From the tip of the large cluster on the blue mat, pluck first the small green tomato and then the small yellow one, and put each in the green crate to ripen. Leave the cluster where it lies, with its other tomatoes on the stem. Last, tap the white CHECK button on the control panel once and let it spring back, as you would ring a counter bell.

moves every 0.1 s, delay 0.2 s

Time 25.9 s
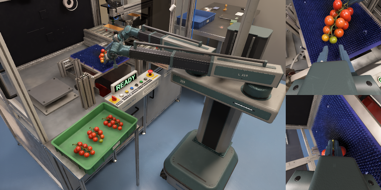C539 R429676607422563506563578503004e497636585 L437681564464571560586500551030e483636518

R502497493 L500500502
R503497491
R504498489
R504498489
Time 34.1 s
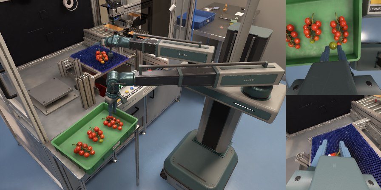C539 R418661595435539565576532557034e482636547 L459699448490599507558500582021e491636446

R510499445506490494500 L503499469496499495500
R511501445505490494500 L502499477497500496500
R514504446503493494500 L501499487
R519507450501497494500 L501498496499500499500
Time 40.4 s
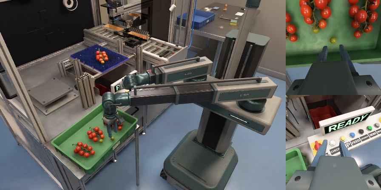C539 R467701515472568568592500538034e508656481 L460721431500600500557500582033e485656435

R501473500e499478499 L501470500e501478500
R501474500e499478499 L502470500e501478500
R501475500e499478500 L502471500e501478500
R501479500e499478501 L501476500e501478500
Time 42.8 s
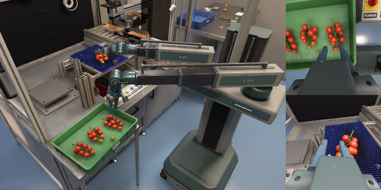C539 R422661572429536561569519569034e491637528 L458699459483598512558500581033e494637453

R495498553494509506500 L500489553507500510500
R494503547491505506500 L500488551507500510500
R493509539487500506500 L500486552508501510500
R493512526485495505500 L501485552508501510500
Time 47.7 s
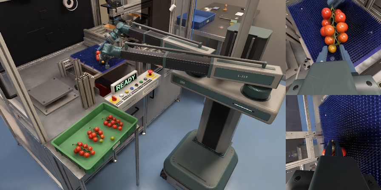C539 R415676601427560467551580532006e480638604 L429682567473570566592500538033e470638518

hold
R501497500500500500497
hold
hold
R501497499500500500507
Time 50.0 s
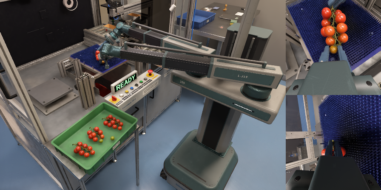C539 R415676601427560467551580532004e480638604 L429682567473570566592500538023e470638518

L500498499500500500496
hold
hold
L501498500
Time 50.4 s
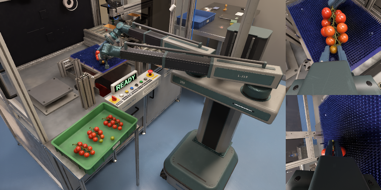C539 R415676601427560467551580532004e480638604 L429682567473570566592500538021e470638518

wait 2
R502497503500503500500 L501497498
R504497506500505500500 L502497496
R506497509500506500500 L502497493
R506497511500507500500 L502498492
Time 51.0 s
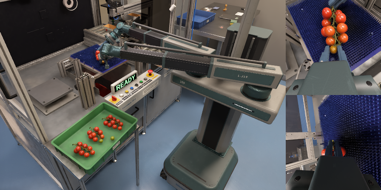C539 R416676602427560468551580532004e480638604 L429682567473570566592500538021e470638518

R507497510500508500500 L502497492
R507497510500508500500 L502496493
R507497510500507500500 L502495493501500501500
R507497509500507500500 L502495493502500501500
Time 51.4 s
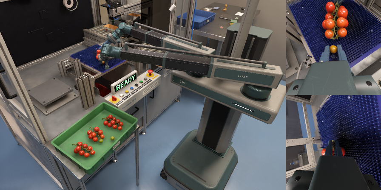C539 R418676606424560477555580526004e484637603 L429682564473570566592500538021e470637516

R506497508500506500500 L502494494503500501500
R505497506500505500500 L502493495503500501500
R503497504
hold
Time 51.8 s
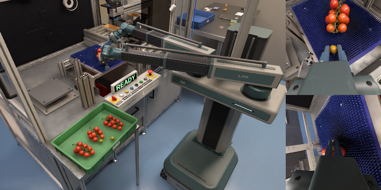C539 R420676610422560483557580521004e487637602 L430681562472568567592500538021e472637512

L500497500
hold
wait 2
R502497505500503500500 L507495493502496501500
R503497512500505500500 L514491486504491502500
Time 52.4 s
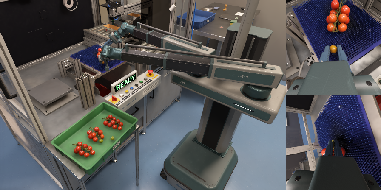C539 R421676611422560485557580519004e488637602 L430680561472567569592500538021e472637511

R503497518500504500500 L521489477504486503500
R500497521 L525491470504483502500
R497497521500499500500 L530497465501482500500
R494497519500495500500 L532504462498482497500
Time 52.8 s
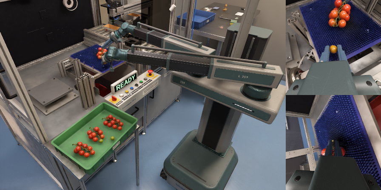C539 R421676615421560489558580517004e489637604 L433678557464564568588500547021e483637507

R490497517500491500500 L533509460495483496500
R487497514500488500500 L532511457494484495500
R486497509500486500500 L523513452494488494500
R485497504500484500500 L513515447493492492500
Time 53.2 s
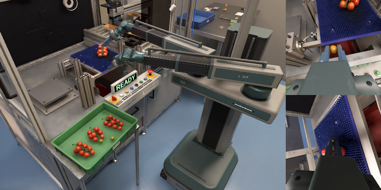C539 R418676624422560484557579521004e484637615 L448679540447566554571499571021e506637500

R485497499500483500500 L504516445493495491500
R486497497499484500500 L499515445493497491500
R488497494499484500500 L497514445493499491500
R488497492500484500500 L497513445493499491500
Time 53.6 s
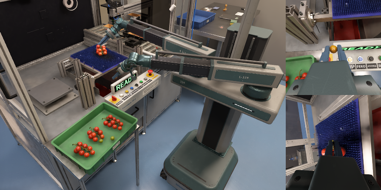C539 R412676627428560466551580533004e474638628 L455685518448576539560500580021e512638488

R489497490500484500500 L497512445493499491500
R491497489500484500500 L497511445493499491500
R492497489500484500500 L497510445493500491500
R492497489500484500500 L497509445493500491500
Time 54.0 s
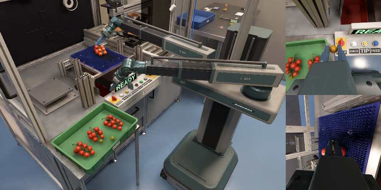C539 R406676624438560450541580544004e462637636 L454692494459586530559499581021e505637472

R494497490500486500500 L498508444493499491500
R496496492500490500500 L498507444493499491500
R499496495500495500500 L499506444493499491500
L499505444493499491500
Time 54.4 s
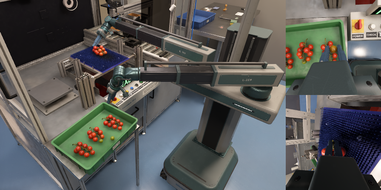C539 R403676619451560437530579553004e451637640 L453696470471593522558499581021e496637457

L499504444493500491500
L499503444493500491500
L499502443493499491500
L499501445493499491500
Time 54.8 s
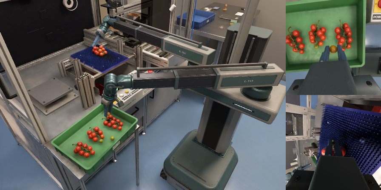C539 R402676618454560435527580554004e449637640 L452699446484598512557499582021e487637441

L500500453494500492500
L500499464495500494500
L501498480
L501498493
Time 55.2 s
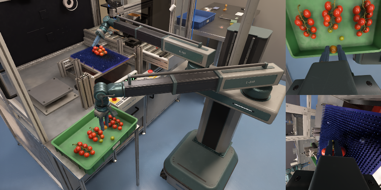C539 R402676618454560435527580554004e449637640 L452700423497600503557499582021e479637426

hold
hold
hold
hold
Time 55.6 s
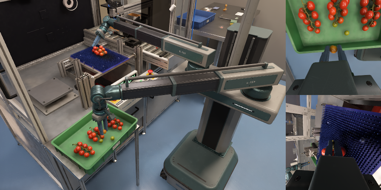C539 R402676618454560435527580554004e449637640 L452700418500600500557500582021e477637422

hold
L501498501
hold
L501498500
hold
R501497500500500500530
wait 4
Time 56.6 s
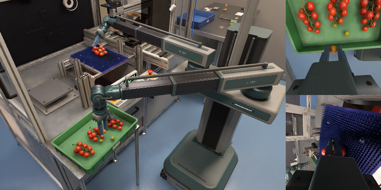C539 R402676618454560435528579554004e449637640 L452700418500600500557500582021e477637423

hold
hold
R499498500503502502500
R496500501506505505500
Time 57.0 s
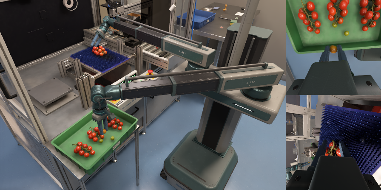C539 R402676618454560435528580554034e449637640 L452700418500600500557500582021e477637423

R494500502509508508500
R493499503512510510500
R494498504513511510500
R495496505513511510500
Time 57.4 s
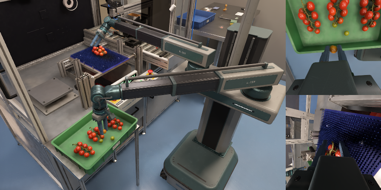C539 R400677619446562443526577558034e452637636 L452700418500600500557500582021e477637423

R496493506513511510500
R497491506513511510500
R498489506513511510500
R500488505514511509500
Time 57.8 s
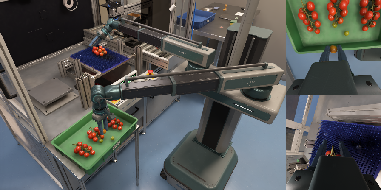C539 R397676621429561465525569568034e460637625 L452700418500600500557500582021e477637423

R502487503514511509500
R503485501514511508500
R505483499514511508500
R507482498514512508500
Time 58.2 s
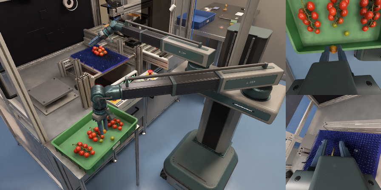C539 R397672623417555489528558577034e467637612 L452700418500600500557500582021e477637423

R509480495514512507500
R512480491515512506500
R518482480515511505500
R523484469513511503500
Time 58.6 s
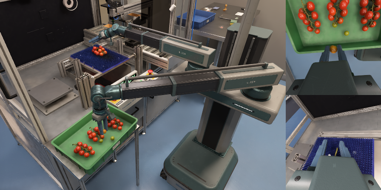C539 R399666622412545514536545582034e474637597 L452700418500600500557500582021e477637423

R525489460510510500500
R526494453508508498500
R526497452507506497500
R526498451506506496500
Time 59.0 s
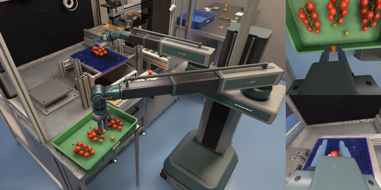C539 R408661610414537536548530582034e483637573 L452700418500600500557500582021e477637423

R526499452506507496500
R527500452505507496500
R528503454503508495500
R529506454501509494500
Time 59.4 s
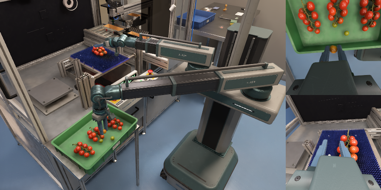C539 R419661588420537548557519580034e492637548 L452700418500600500557500582021e477637423

R530510454499509494500
R530513456497510493500
R530515456495511493500
R531516455494511493500
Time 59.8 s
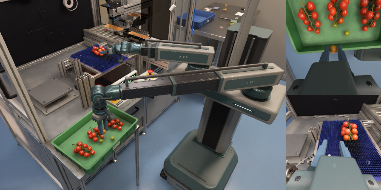C539 R429663570429541557566513574034e500637526 L452700418500600500557500582021e477637423

R531517456494510492500
R531516455494510492500
R532516454494510492500
R532515454494510492500
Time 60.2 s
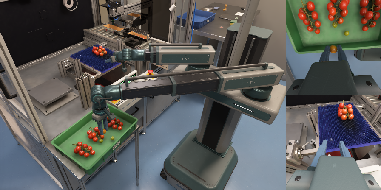C539 R444671549445553565579509560034e504637508 L452700418500600500557500582021e477637423

R532514453494510493500
R530513454494510493500
R526512460494508493500
R521509468495506495500
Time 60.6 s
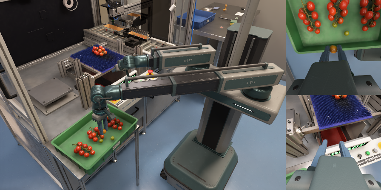C539 R458677528461563568588504547034e507637492 L452700418500600500557500582021e477637423

R513505481497504497500
R505501493
hold
hold
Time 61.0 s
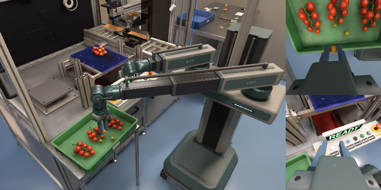C539 R467681515472569567592501538034e508637481 L452700418500600500557500582021e477637423

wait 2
R502499500
R502499501
hold
R502498500500500500500
